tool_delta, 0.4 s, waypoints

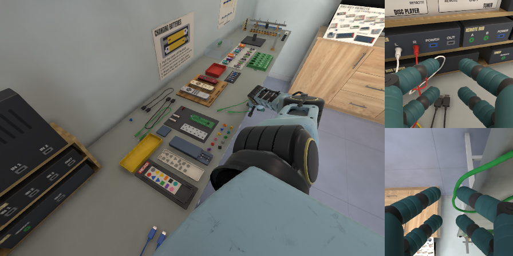R 377 607 708, 37 75 55, -83 0 56, 16, tips 18 -16 131, 19 16 131, -19 16 131, -19 -16 131. L -503 419 -239, -66 31 68, 72 0 70, 20, tips 19 18 131, 19 -18 131, -19 -18 131, -19 19 131. Base. Head -54 49. Camera 1427, 0 75 66, 100 0 0

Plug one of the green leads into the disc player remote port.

R501498502490500509499t500500500i500500500m500500500r500500500 L500500500500500500501t500499500i500500500m500500500r500500500 B500500500
